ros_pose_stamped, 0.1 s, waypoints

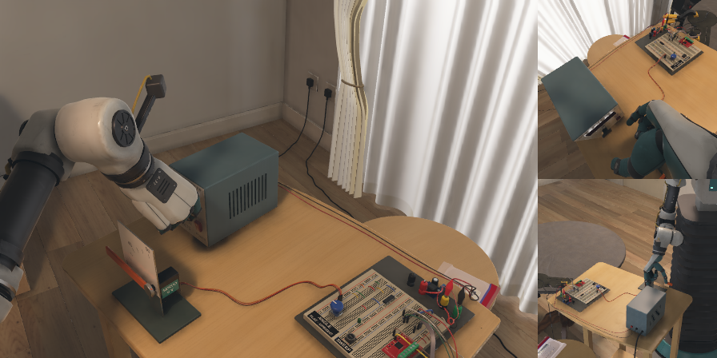R 384 -287 114, 53 41 -75, 0 -88 -48, 39, tips 15 10 125, 15 84 125, 6 43 74, -10 40 66, -21 39 60. Camera -202 -582 594, 81 18 -56, 23 -97 1
pose: {position: {x: 0.3838, y: -0.2866, z: 0.1140}, orientation: {x: -0.932, y: 0.068, z: -0.265, w: 0.237}}
gripper: {position: 0.0390}
thumb: {thumb_x: 0.0152, thumb_y: 0.0096, thumb_z: 0.1245}
index: {index_x: 0.0153, index_y: 0.0839, index_z: 0.1253}
middle: {middle_x: 0.0060, middle_y: 0.0433, middle_z: 0.0744}
ring: {ring_x: -0.0097, ring_y: 0.0401, ring_z: 0.0664}
little: {little_x: -0.0214, little_y: 0.0393, little_z: 0.0600}

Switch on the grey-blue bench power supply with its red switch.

pose: {position: {x: 0.3928, y: -0.2836, z: 0.0911}, orientation: {x: -0.933, y: 0.065, z: -0.261, w: 0.237}}
gripper: {position: 0.0393}
thumb: {thumb_x: 0.0153, thumb_y: 0.0093, thumb_z: 0.1245}
index: {index_x: 0.0153, index_y: 0.0840, index_z: 0.1253}
middle: {middle_x: 0.0060, middle_y: 0.0442, middle_z: 0.0740}
ring: {ring_x: -0.0097, ring_y: 0.0408, ring_z: 0.0660}
little: {little_x: -0.0213, little_y: 0.0394, little_z: 0.0600}
